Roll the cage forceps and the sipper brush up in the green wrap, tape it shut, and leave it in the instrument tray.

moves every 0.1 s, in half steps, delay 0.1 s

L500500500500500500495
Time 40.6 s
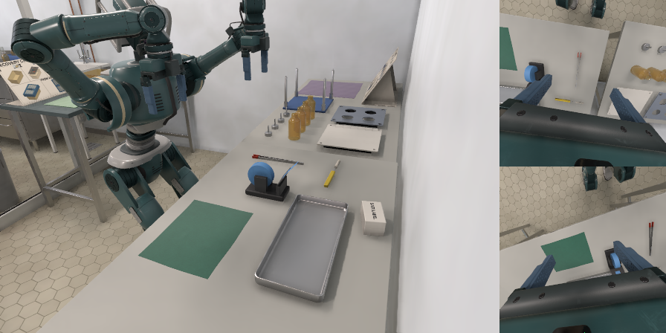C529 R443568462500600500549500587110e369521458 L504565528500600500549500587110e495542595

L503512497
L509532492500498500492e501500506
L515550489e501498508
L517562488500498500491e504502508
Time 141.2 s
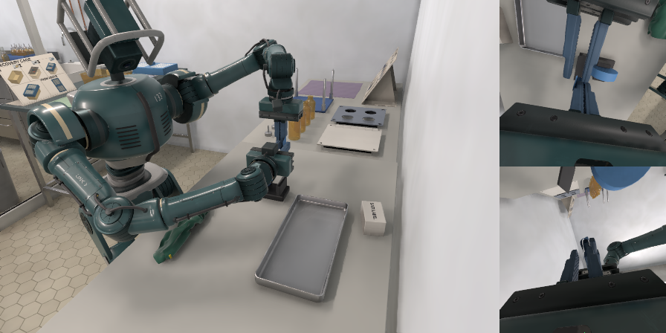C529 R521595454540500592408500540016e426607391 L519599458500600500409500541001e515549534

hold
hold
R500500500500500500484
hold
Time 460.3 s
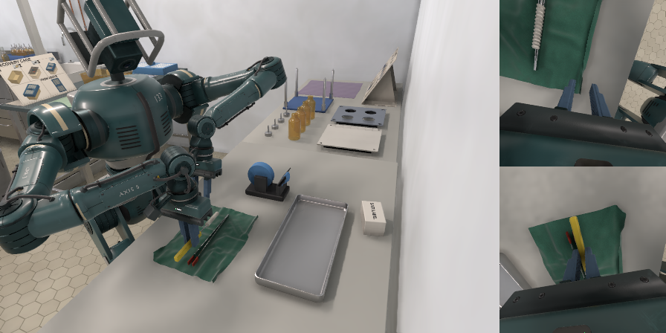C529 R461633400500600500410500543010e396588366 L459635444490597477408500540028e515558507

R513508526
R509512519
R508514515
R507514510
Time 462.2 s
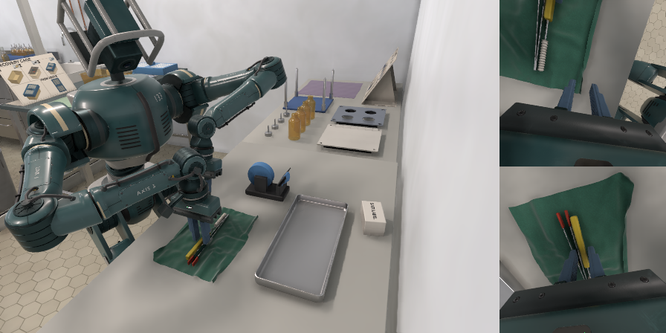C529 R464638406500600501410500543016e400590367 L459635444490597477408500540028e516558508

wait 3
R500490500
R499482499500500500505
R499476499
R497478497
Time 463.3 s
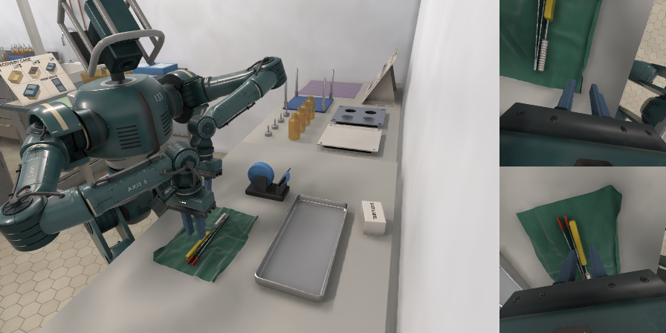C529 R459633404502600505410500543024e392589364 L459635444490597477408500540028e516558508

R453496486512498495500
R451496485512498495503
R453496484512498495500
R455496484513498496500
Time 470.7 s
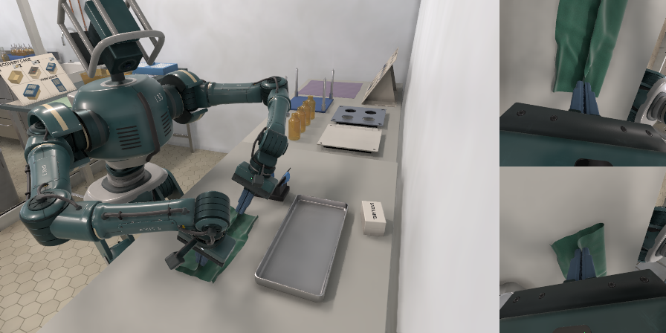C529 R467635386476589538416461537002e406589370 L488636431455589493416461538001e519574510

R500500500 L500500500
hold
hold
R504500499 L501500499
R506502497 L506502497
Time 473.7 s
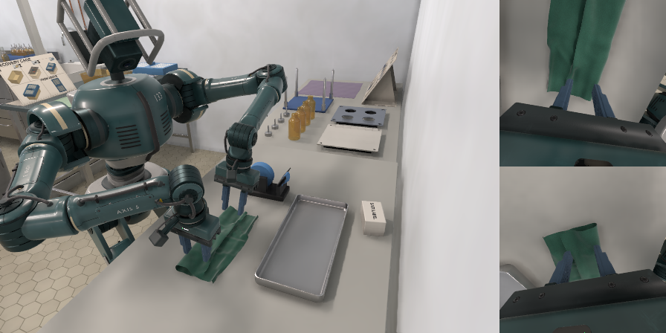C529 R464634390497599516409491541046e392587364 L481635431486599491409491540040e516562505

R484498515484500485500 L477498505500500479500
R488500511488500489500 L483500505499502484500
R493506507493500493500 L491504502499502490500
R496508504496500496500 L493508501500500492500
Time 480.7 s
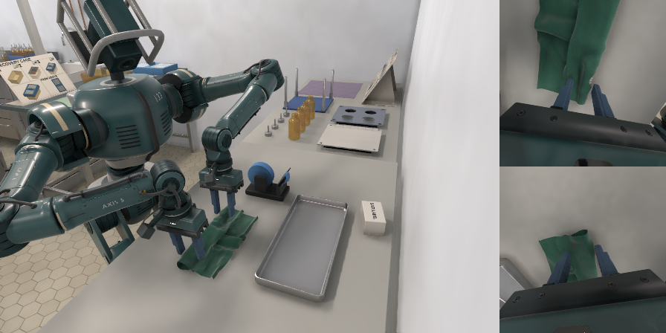C529 R460636393508600505409505540046e386588363 L477636432501600490409505540035e513558499

R497484500501500499504e499486499 L499482501
R491490502506500495500 L492488510497502497500
R483496508512498489500 L485496519493502495503
R478502512518498487500 L480500523489500494500e501484518
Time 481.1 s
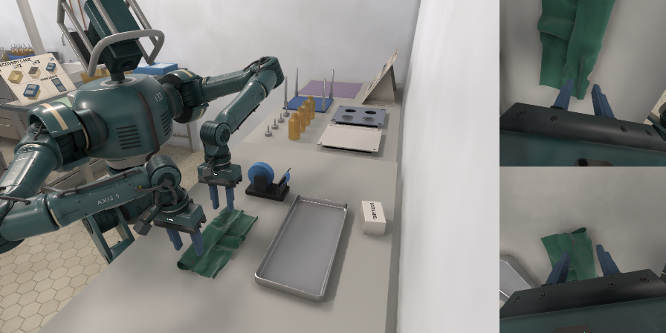C529 R458634394513599511409507540050e382587362 L475634434503599487409508541038e513556501

R478504512518498484500 L480502523487500495497e501484518
R480504510518496484500 L482502525490502495500
R480502510518496484503 L482504527490502495500
R478502512518498487500 L480504526489500494500
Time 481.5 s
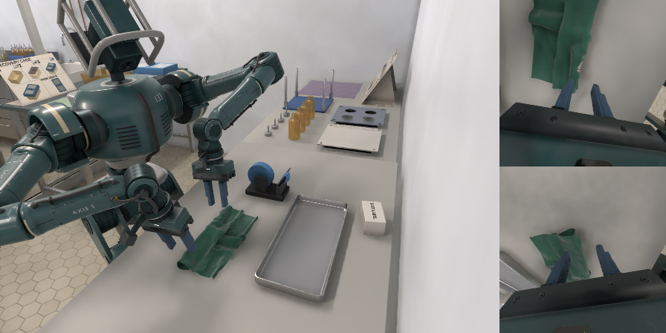C529 R454634396524594524409513539053e370590362 L471635440507598479410515541033e513554505

R478502512518498487497 L478502526489500494500
R478502512516498485500 L478502526490502495500
R478502512516496485500 L478502526489502497497
R477500510516496485500 L480502526489502497500
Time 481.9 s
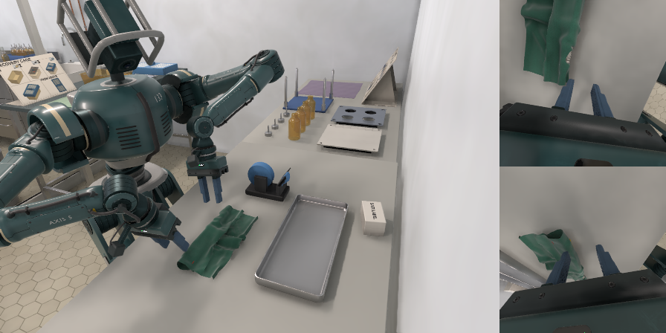C529 R449635398531589534410517539049e359591363 L467635444510596472411521540031e513553507

R478500509516498485500 L483502523490500495500
R485502508510500491500 L491502514494500497500
R496502504504500496504 L496500504
R500500500 L500500500
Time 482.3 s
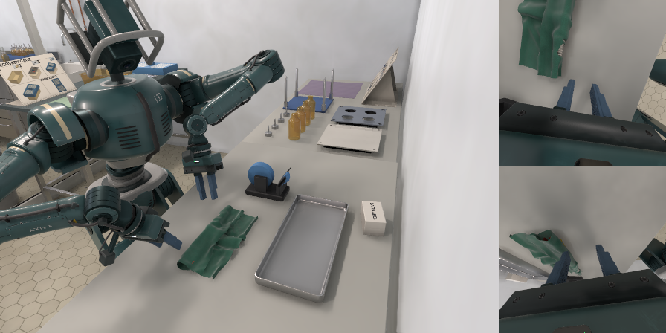C529 R446635400537583541411520540050e352591364 L465635447511594468411524539030e514553507

hold
R500500500500500500497
hold
hold
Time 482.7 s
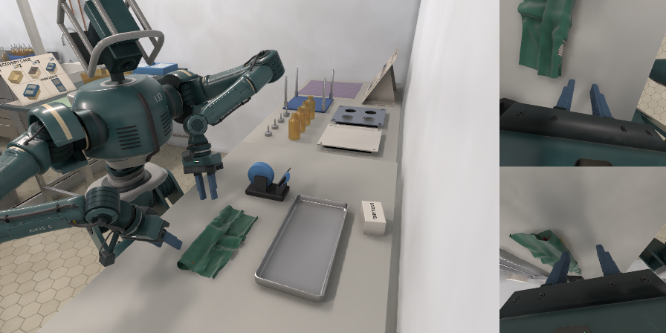C529 R446635400537583541411520540050e352591364 L465635447511594468411524539030e514553507

hold
R507494493497500511493 L512498495504500507503
R515488487492500521487 L523494487508500515497
R521486484490502525500 L531492483509500522500
R519488483490502525493 L528490483509500522494e510506534
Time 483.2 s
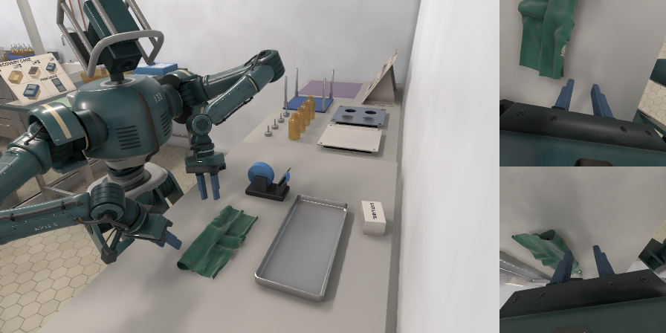C529 R448633398529588538409513540037e361591362 L468634446505596471410517540027e515555512

R518488481490502525500 L525488483509500522500e509508527
R521488481492502524500 L528488483508500520500e508512520
R531498477492502518500 L535496482506500516500
R541508471492500512496 L542504478504500507500
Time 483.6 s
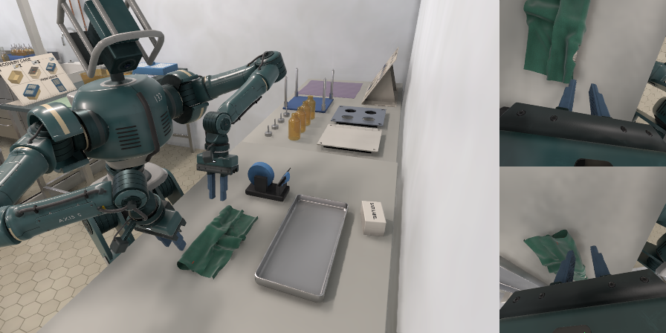C529 R453631394514594532409500541030e373589362 L474632442490597477409501540025e517557517

R548514467493500507500 L544510477503500503500
R550514466493500507500 L545510475501500504503
R550514466493500507500e559492509 L545510475501500504500
R548514467493500507500 L544510477501500504500
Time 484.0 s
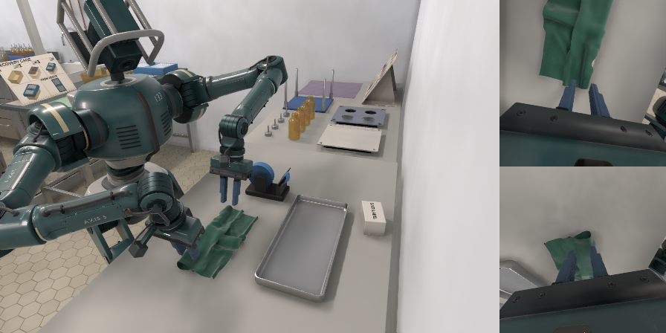C529 R462634388508596527409496541026e386589363 L483634437486597479409496540028e518561516

R532516476496500504500 L529514484501500501495
R515518489499500501503 L513518494
R504518499 L503518497
R503518500500500500495 L501518499
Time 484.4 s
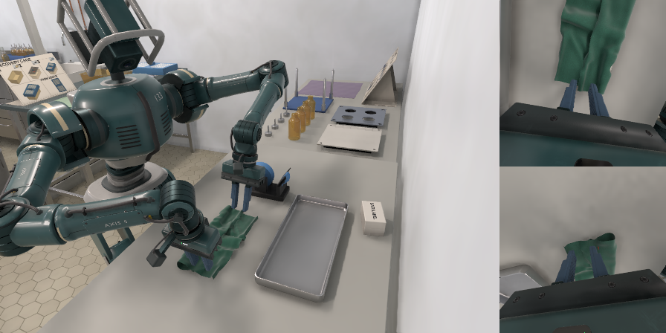C529 R468637383506597525409495541029e391589364 L488637435485597480409495541023e518563515

R503514500 L501514499
R501508499 L500510500
R501506499 L500506500
L500506500
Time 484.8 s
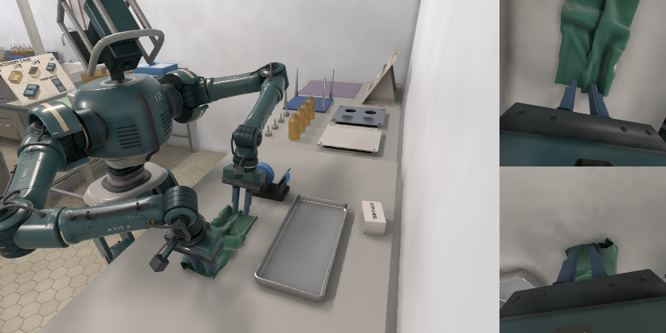C529 R469640383505597525409494541024e391590364 L488640435485597479409495540023e519565515

R500504500 L500504500
hold
hold
hold
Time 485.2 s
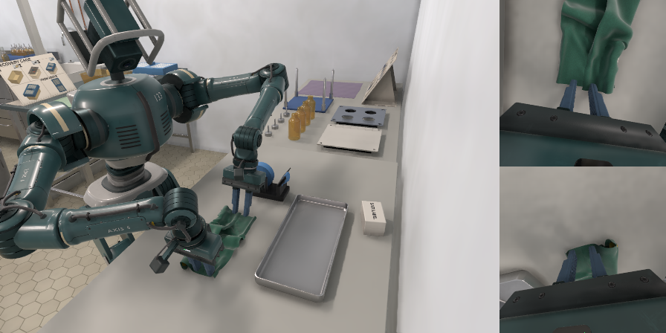C529 R469640383505597525409495540024e391591364 L488640435486597479409495540023e519565515

R500500500500500500494 L500500500500500500494
hold
R500500500500500500494 L500500500500500500494
R500500500500500500494 L500500500500500500494
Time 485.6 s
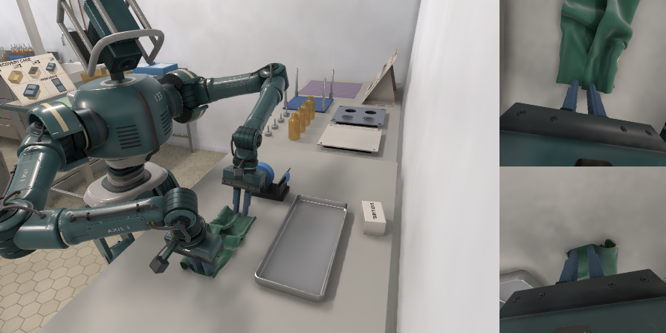C529 R469640383505597525409495540016e391591364 L488640435486597479409495540015e519565515

R500500500500500500494 L500500500500500500495
R500500500500500500496 L500500500500500500496
R500500500500500500497
L500500500500500500497
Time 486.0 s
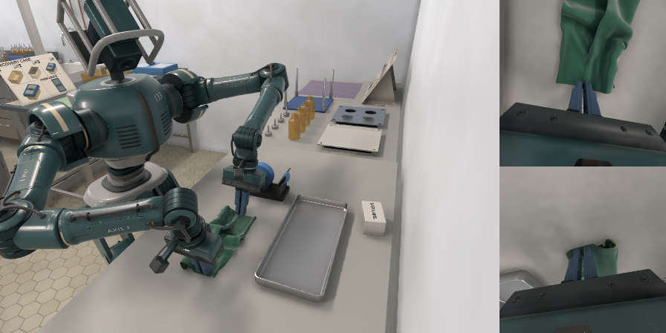C529 R469640383505597525409495540002e391591364 L488640435486597479409495540005e519565515

R500500500500500500497
hold
hold
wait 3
R496488501 L500490500
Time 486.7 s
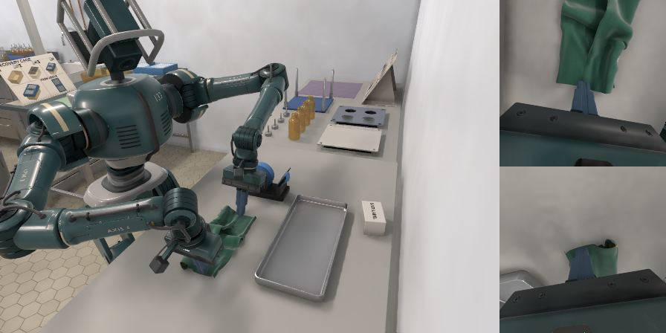C529 R469640383505597525409495540000e391591364 L488640435486597479409495540000e519565515

R493478501 L497478503
R487472504497500497500 L493474504499500499500
R484476506497500494500 L490478507497500494500
R483478508497500494500 L488478508497500494500
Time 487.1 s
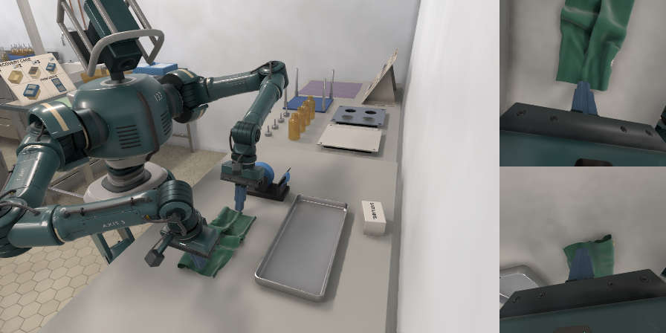C529 R466635384507597524409497541000e388589363 L487636435487597479409497541000e518562516

R483480508497500494500 L488480508497500494500
R488488505 L493488504
L496496501
hold
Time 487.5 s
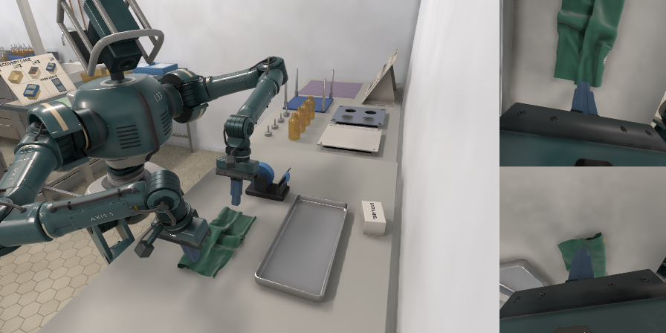C529 R464633385510597523409500541000e384588363 L485633436490597477409500540000e518560517

R500500500
R501500501500500500514 L500500497500500500509e496492496
R508502509501500499509 L497500481
R516504515503500500515e515498502 L493502466497500500515
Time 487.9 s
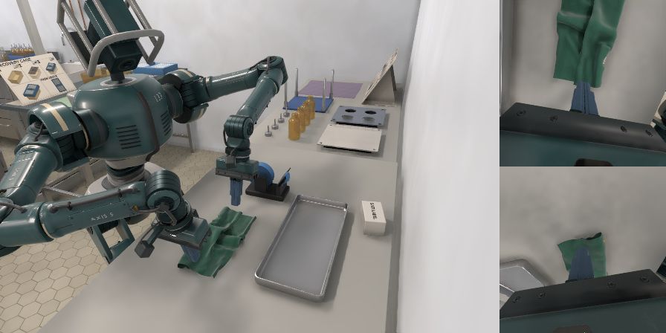C529 R464633386510597523409500541000e385589363 L485633435490597477409500540008e517559515

R519504518503500500500 L492504459
R520504519501500499523 L495504459497500503508
R520504519503500497500 L493502460
R520506519 L492506461497500500500
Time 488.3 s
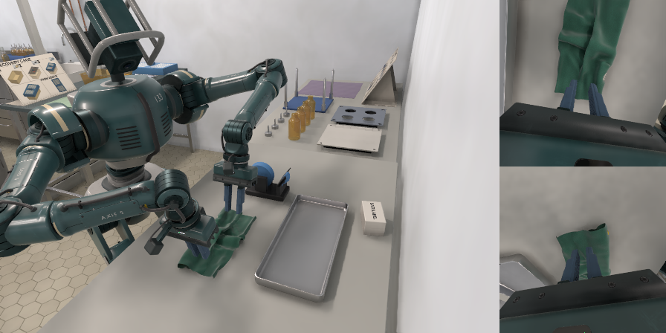C529 R469634390511596525409500541023e389589364 L483634426488596476409499541023e516561508

R514510512 L496512474497500500500
R507516505 L501516489
R503520500 L503518497
R501520499 L504520499
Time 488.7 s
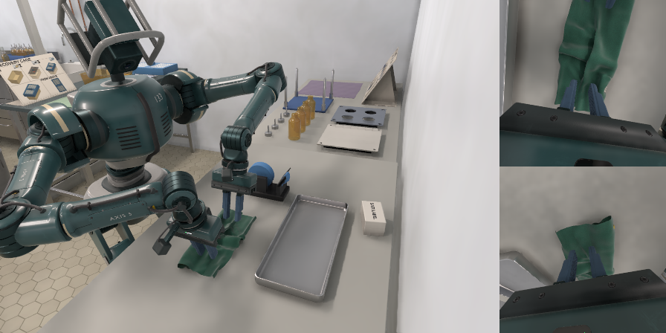C529 R471637391511596525409500541023e391590364 L483637423489596475409500541023e516563505

R499516499 L503516500
R500512500 L503512500
R500510500 L500510500
R500510500 L500510500
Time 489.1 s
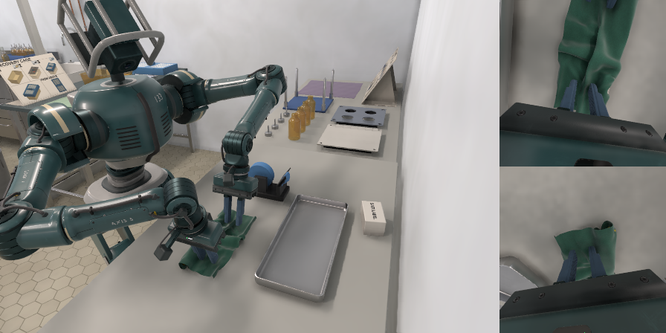C529 R471640391511596525409500541023e391592364 L483640423489596475409500541023e516564504

hold
hold
hold
R499502499500500500494 L500502500500500500494
hold
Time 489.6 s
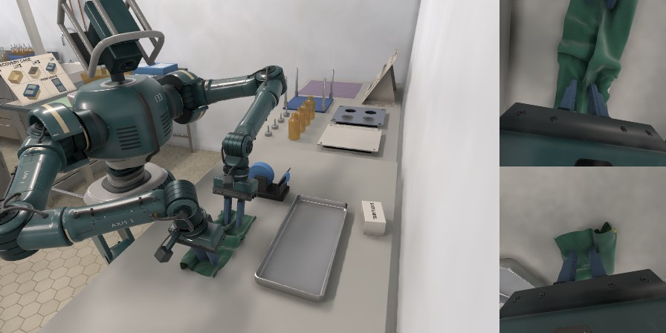C529 R471640391511596525409500541023e390592364 L483640423489596475409500541023e516565504

R500500500 L500502500500500500494
R500500500500500500494 L501502501500500500494
L501502501500500500495
R500500500500500500497 L500502500500500500497
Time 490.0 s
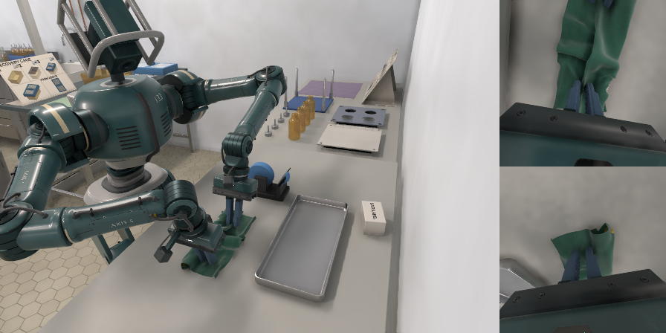C529 R470640391511596525409500541011e390592364 L483640423488596474409500541009e516565504

L500502500501500499497
R500502500500500500497
L500502500500500500497
hold
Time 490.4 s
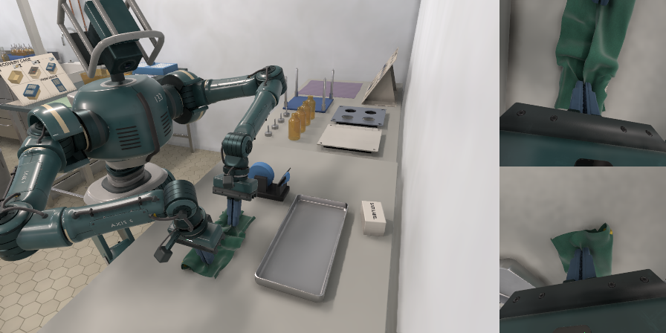C529 R470640391511596525409500541002e390592364 L483640423489596475409500540002e516565504

hold
R500500500500500500497
hold
L500502500500500500504
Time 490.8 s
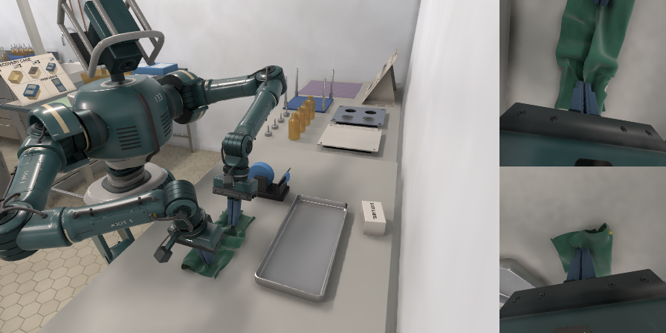C529 R470640391511596525409500541001e390592364 L483640423489596475409500541002e516565504

R501502499500500500504
hold
hold
hold
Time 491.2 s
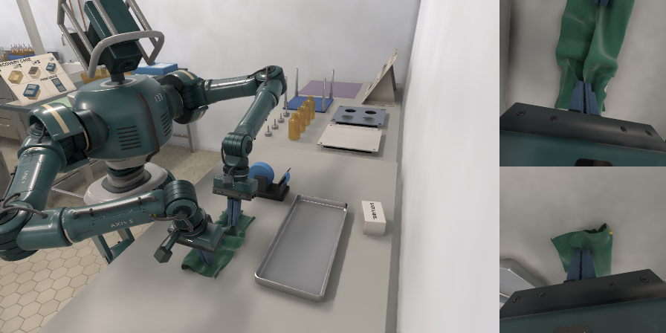C529 R470640391511596525409500541002e390592364 L483640423489596474409500540002e516565504

hold
R499486501 L499486501
R494470503 L493470504
R487464504 L487464506
R481470506 L483468508
R480474505 L483474510
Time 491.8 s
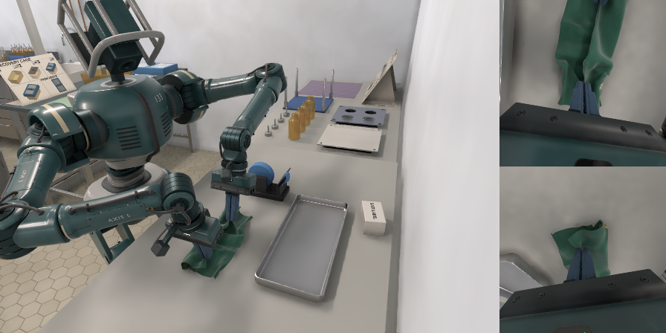C529 R469635392511596525409500541002e389590364 L482635424489596474409500540002e516561506

R478474506 L480474513
R470478511 L474478513e494478503
R462486515 L470486514e494478500
R460490515 L467490517
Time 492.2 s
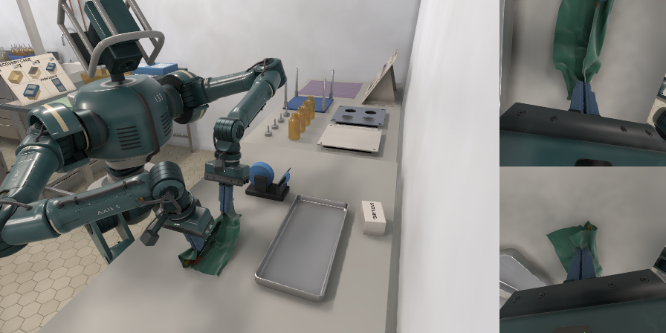C529 R463630394512596525409500541002e384588362 L477630427489596474409500540002e515557506

R462492515 L467492517
R465500515 L467498517
R468508515 L465506515
R467514514 L465512515
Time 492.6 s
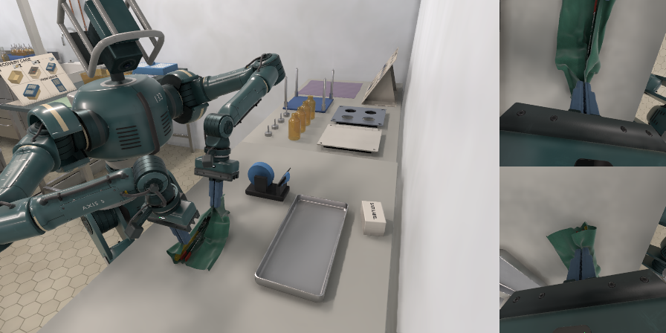C529 R455629397512596525409500541002e377588362 L470629430489596474409500540002e514555506

R465514512e469498498 L467514514
R470518511 L471518513
R474522513 L475522512
R475526512 L478526509
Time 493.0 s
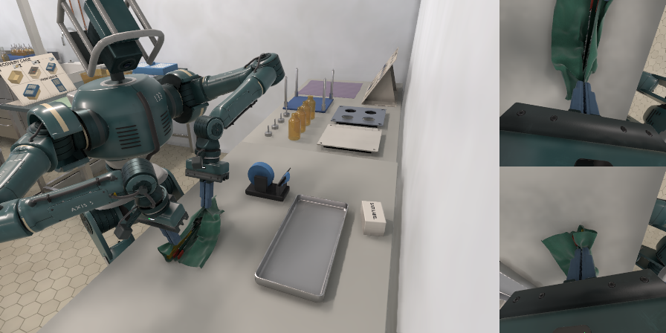C529 R449633399512596525409500541002e372588361 L463633433489596474409500541002e513556503

R478524509 L478526509
R486516505 L486518505
hold
hold
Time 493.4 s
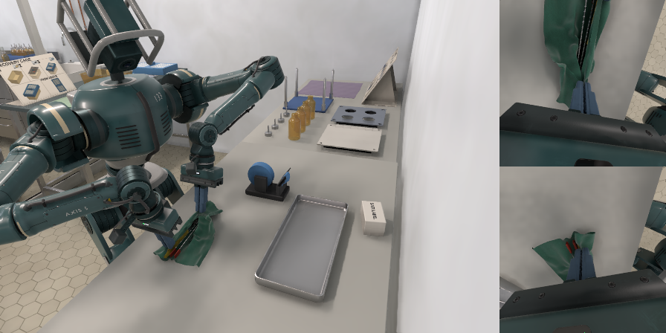C529 R445636401512596525409501541002e369589362 L460636434489596474409500540002e513557501

hold
L501502501500500500514
hold
L500500500
L500500500
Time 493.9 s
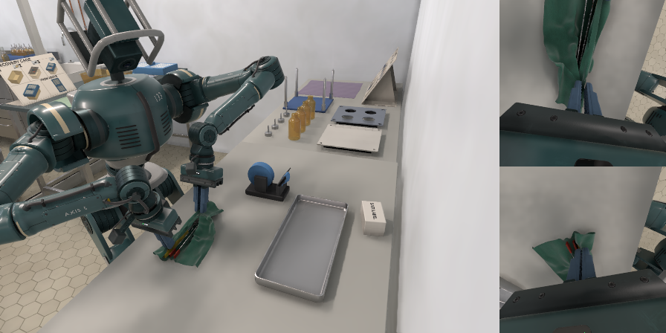C529 R445636401512596525409500541002e369589362 L460637434489596474409500540016e513557501

hold
L503498500500500500503
L508488503
R499502501 L514478509500500500503
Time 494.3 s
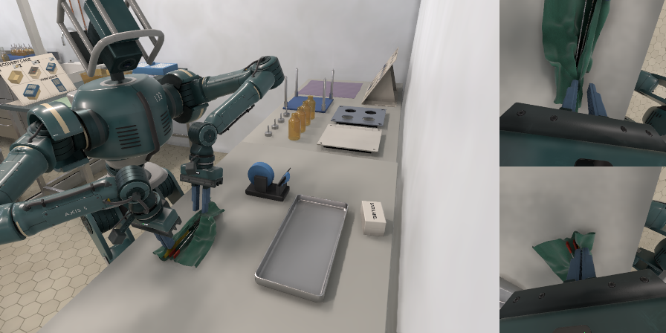C529 R445636401512596525409500541002e369589362 L460636434489596474409500540019e513557502

R493500504 L516472512
R484496509 L518470514
R480492510 L519480512
R478492509 L521490514
